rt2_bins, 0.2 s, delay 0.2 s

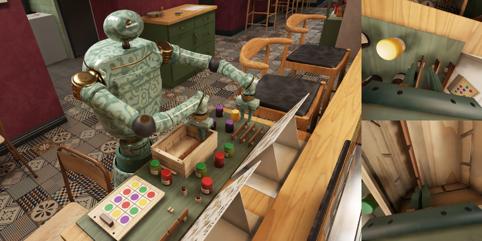R 445 78 63, 0 2 -100, -100 0 0, 4. L 552 340 69, 0 0 -100, 100 0 0, 30. Base. Camera 1014 -724 813, -55 63 -55, 78 62 -7

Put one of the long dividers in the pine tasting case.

0 129 128 122 128 128 128 255 128 128 128 128 128 128 186 128 128 128
